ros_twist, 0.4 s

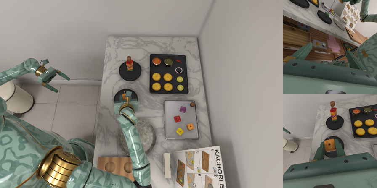R 470 -267 184, 64 43 -63, 56 -83 0, 31. L 415 149 68, -3 -94 -33, -92 -10 39, 110. Base. Camera 183 -487 1039, 36 16 -92, 43 -90 1

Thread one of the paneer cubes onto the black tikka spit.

right_twist: {linear: {x: -0.004, y: 0.004, z: 0.000}, angular: {x: 0.00, y: 0.00, z: 0.00}}
right_gripper: {position: 0.027}
left_twist: {linear: {x: 0.000, y: 0.000, z: 0.000}, angular: {x: 0.00, y: 0.00, z: 0.00}}
left_gripper: {position: 0.110}
cmd_vel: {linear: {x: 0.000, y: 0.000}, angular: {z: 0.000}}
